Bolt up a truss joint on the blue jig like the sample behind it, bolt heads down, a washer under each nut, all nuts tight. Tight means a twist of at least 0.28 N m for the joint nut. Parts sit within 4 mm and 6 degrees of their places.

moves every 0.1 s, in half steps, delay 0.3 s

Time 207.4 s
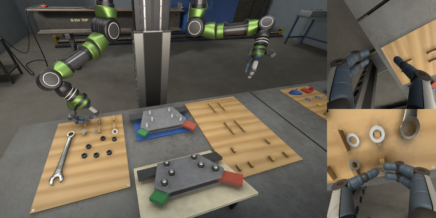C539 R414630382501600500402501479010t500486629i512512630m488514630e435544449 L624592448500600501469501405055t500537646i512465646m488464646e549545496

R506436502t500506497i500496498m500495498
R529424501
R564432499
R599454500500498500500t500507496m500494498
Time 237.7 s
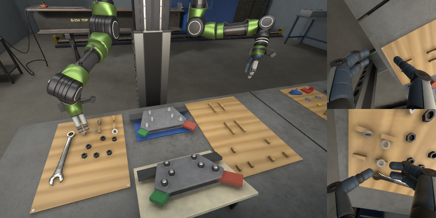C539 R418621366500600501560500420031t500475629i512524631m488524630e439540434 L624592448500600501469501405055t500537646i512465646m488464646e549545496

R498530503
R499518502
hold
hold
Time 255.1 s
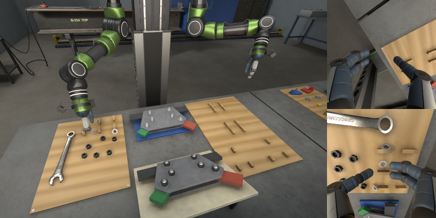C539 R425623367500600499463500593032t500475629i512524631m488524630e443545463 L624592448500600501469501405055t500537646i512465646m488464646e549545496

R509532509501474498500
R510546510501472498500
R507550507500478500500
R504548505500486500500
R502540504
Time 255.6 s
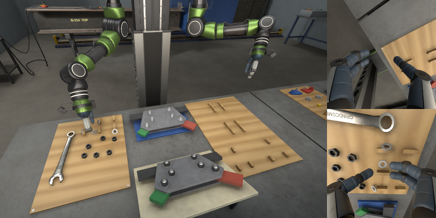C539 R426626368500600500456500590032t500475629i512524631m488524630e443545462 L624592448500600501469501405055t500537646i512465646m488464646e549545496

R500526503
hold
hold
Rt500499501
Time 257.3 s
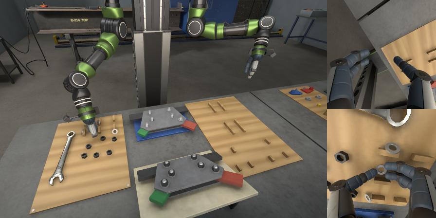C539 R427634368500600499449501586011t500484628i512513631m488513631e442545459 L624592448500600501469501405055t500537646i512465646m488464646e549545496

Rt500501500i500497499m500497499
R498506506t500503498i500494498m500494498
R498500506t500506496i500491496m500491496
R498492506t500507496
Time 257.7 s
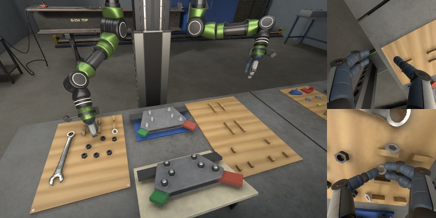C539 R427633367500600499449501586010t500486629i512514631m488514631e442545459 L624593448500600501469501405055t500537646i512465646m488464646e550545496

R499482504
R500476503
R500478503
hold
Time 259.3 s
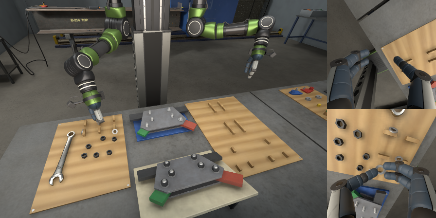C539 R438616371500600500439500579010t500485629i512512631m488512631e444545467 L624592448500600501469501405055t500537646i512465646m488464646e549545496

R642500536500454497500
R644500537500454497500
R645500538501454498500
R647500539501454498500
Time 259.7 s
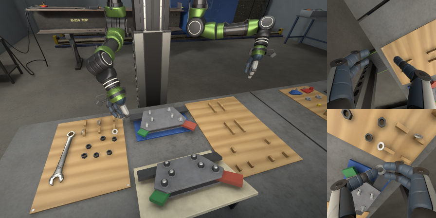C539 R460615376500600500422500562010t500485629i512512631m488512631e443545472 L624592448500600501469501405055t500537646i512465646m488464646e550545496

R647498539501454498500
R645500538500454497500
R644500537500454497500
R642498538501454496500
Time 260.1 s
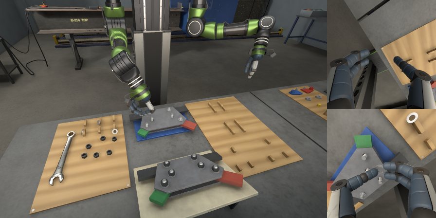C539 R486615383499600500407499537010t500485629i512512631m488512631e442545470 L624592448500600501469501405055t500537646i512465646m488464646e549545496

R635496538502456497500
R599496530502468497500
R557496516
hold
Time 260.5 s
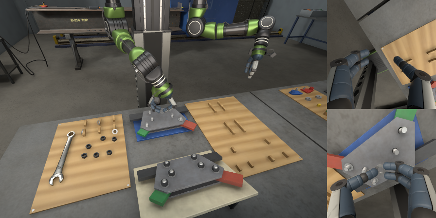C539 R506615388499600500401500516010t500484629i512512631m488512631e443545464 L624592448500600501469501405055t500537646i512465646m488464646e549545496

hold
hold
R499500502
hold
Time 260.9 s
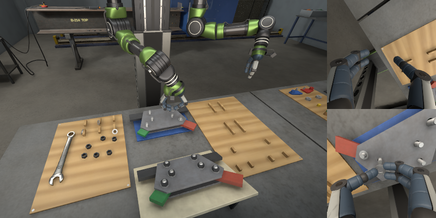C539 R515615390500600501400500506010t500484629i512512631m488512631e447545460 L624593448500600501469501405055t500537646i512465646m488464646e549545496

R498508496
R497516490t500509495i500494497m500494497
R498522486
R498524486
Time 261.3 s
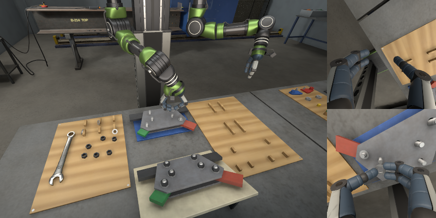C539 R516615390501600501400500506010t500484629i512512631m488512631e447545459 L624592448500600501469501405055t500537646i512465646m488464646e549545496

R497520490
R498516496
R499512502
R499510504
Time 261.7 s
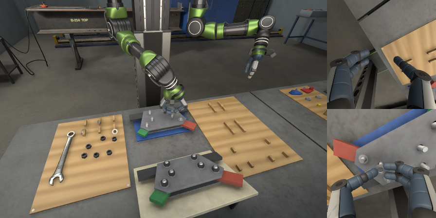C539 R515618388501600501400501506010t500485629i512512631m488512631e448545458 L624592448500600501469501405055t500537646i512465646m488464646e549545496

R500508507
R500506507
R499506509
R499508509
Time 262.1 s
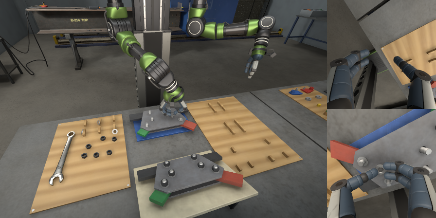C539 R516620388501600501400500506010t500485629i512512631m488512631e449545457 L624592448500600501469501405055t500537646i512465646m488464646e549545496

R497510508
R498512506
R499510502t500507496i500493496m500494497
R497512500
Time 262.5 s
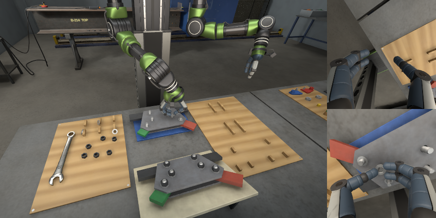C539 R516622389501600501400501506008t500486628i512511631m488511630e448545457 L624592448500600501469501405055t500537646i512465646m488464646e549545496

R497512500
R497512500
R497508500
hold
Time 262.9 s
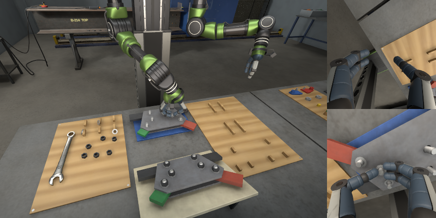C539 R516624389501600501400500506008t500485629i512511631m488511630e449545457 L624592448500600501469501405055t500537646i512465646m488464646e549545496

hold
hold
Rt500504498i500497499m500497499
Rt500500501i500500501m500500501
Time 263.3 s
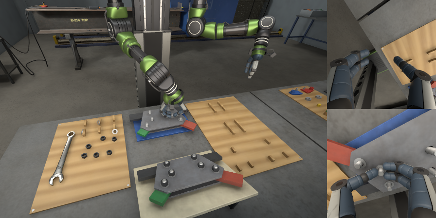C539 R516624389501600501400501506008t500485629i512511630m488511630e449545457 L624592448500600501469501405055t500537646i512465646m488464646e549545496

Rt500498500i500502500m500502500
Rt500497500i500503500m500503500
Rt500495500i500505500m500504500
R499500502t500491500i500510500m500510500
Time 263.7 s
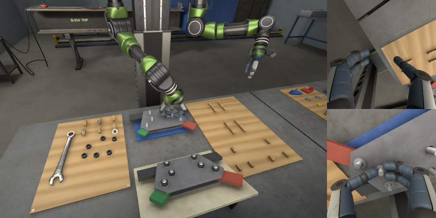C539 R516624389501600501400501506009t500485629i512512631m488512631e449545457 L624592448500600501469501405055t500537646i512465646m488464646e549545496

R499500502t500490501
Rt500491501
Rt500494501
Rt500496501
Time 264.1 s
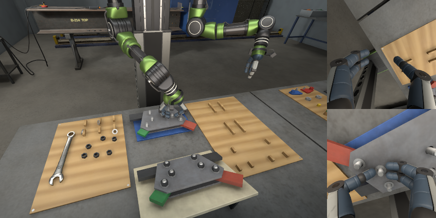C539 R515625389501600501400501506023t500478629i512519631m488518631e449545457 L624592448500600501469501405055t500537646i512465646m488464646e549545496

R494482501499494502500
R487448498499482502500
R475432494500462500500t500502501
R459440488500436500500t500505500
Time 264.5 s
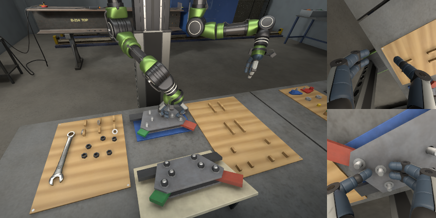C539 R516625389501600501400501505033t500472629i512522631m488522631e449545457 L624592448500600501469501405055t500537646i512465646m488464646e549545496

R448464483500416500500
R444482479500404500500
R443492476501400498500
R443496476501398498500
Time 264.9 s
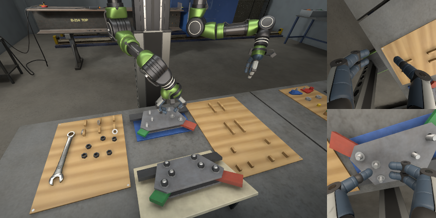C539 R511616388500600500401500483031t500474630i512522631m488522631e448545457 L624592448500600501469501405055t500537646i512465646m488464646e549545496

R443498476500398500500
R442498478496398499500
R442498481487400498500
R443496484477402498500
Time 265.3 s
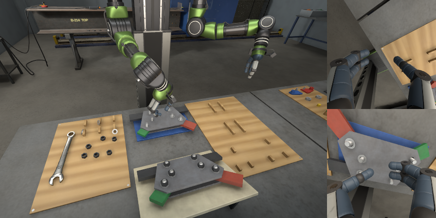C539 R503615384500600500424500435029t500476630i512522631m488522631e451544450 L624592448500600501469501405055t500537646i512465646m488464646e549545496

R442498485470404498500
R442498485466406500500
R443498484467406505500
R443500484470404511500
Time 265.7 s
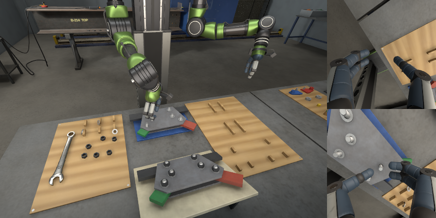C539 R493615380505599490476491403029t500476630i512522631m488522631e451543447 L624592448500600501469501405055t500537646i512465646m488464646e549545496

R445500480478402516500
R444502479488402521500
R445500478499402526500
R446500479509404529500
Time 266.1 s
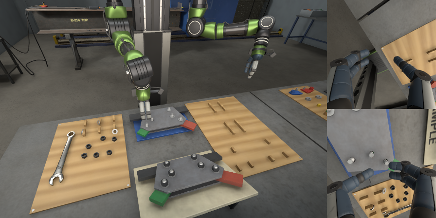C539 R485615377510597477520476405029t500476630i512522631m488522631e449544451 L624592448500600501469501405055t500537646i512465646m488464646e549545496

R446498479516404529500
R449498478525404528500
R448496477524404525500
R445498478522404521500
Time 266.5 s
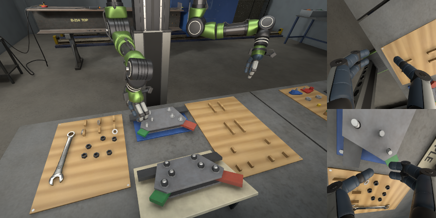C539 R476615373509598482569481430029t500476630i512522631m488522631e449544450 L624592448500600501469501405055t500537646i512465646m488464646e549545496

R445498478517402514500
R444500479509400509500
R442500481504398505500
R441498482500398503500
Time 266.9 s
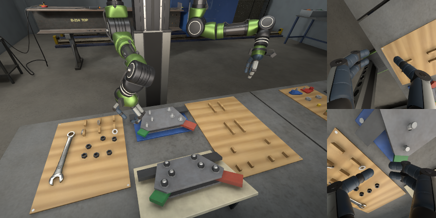C539 R468615370502600497596497473029t500476630i512522631m488522631e451543445 L624592448500600501469501405055t500537646i512465646m488464646e549545496

R440498481499398502500
R440496481497398500500
R441498480497398500500
R441500480497398500500
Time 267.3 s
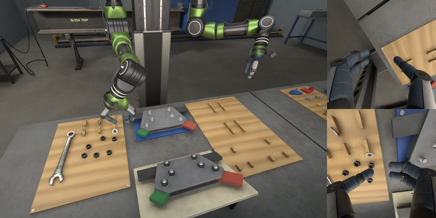C539 R458615366500600502594499535029t500476630i512522631m488522631e448545452 L624592448500600501469501405055t500537646i512465646m488464646e549545496

R442504478497398500500
R439510478496398499500
R445528480496408499500
R454552482496424499500
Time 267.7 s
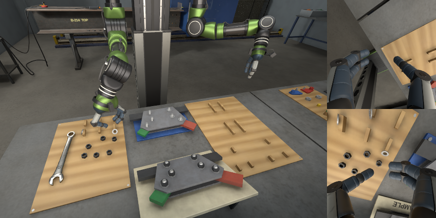C539 R449615362500600502561499579029t500476630i512522631m488522631e444545459 L624592448500600501469501405055t500537646i512465646m488464646e549545496

R467558488494446501500
R480542493
hold
hold
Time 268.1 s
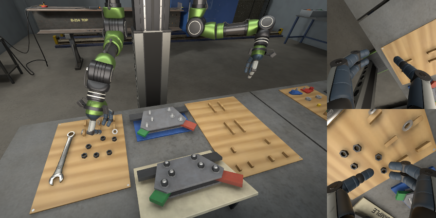C539 R442620360500600501524499597029t500476630i512522631m488522631e444545461 L624592448500600501469501405055t500537646i512465646m488464646e549545496

hold
hold
hold
R496516502501500498500
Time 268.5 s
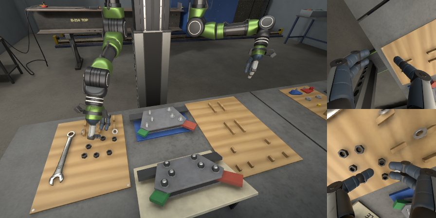C539 R440624359499600499515501599029t500476630i512522631m488522631e443545460 L624592448500600501469501405055t500537646i512465646m488464646e549545496

R493530503504498498500
R493540503
R494540501
R496536502
R499528502
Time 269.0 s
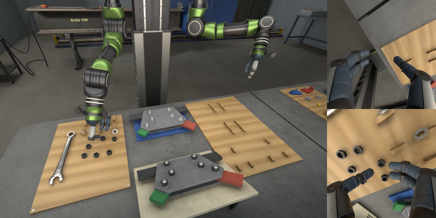C539 R440626359500600500514500599029t500476630i512522631m488522631e443545459 L624592448500600501469501405055t500537646i512465646m488464646e549545496

hold
R500508500
hold
hold
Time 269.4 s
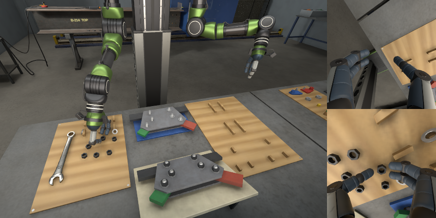C539 R439632359500600501514499599029t500476630i512522631m488522631e443545456 L624592448500600501469501405055t500537646i512465646m488464646e549545496

hold
Rt500504500i500496500m500496500
Rt500505500i500495500m500495500
Rt500505500i500495500m500495500
Rt500505500i500495500m500495500
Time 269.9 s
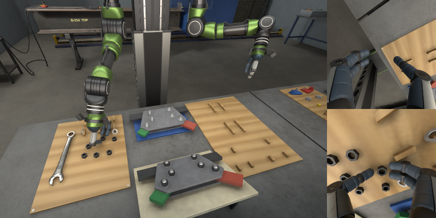C539 R440633359500600501514499599027t500477629i512522631m488522631e443545456 L624592448500600501469501405055t500537646i512465646m488464646e549545496

Rt500505500i500495500m500495500
Rt500504500i500495500m500495500
Rt500499500i500495500m500500499
Ri500495500
